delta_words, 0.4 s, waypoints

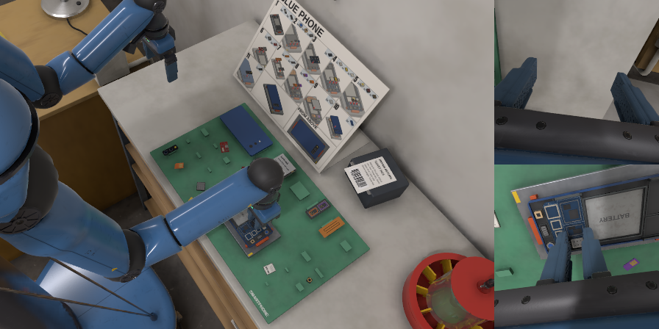R 83 1022 440, 0 100 0, -57 0 82, 18. L -180 937 854, 1 100 1, -63 0 78, 94. Base. Camera 1069, 5 86 50, 100 -6 0

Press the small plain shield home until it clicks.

R right 0 close 18 B500500500
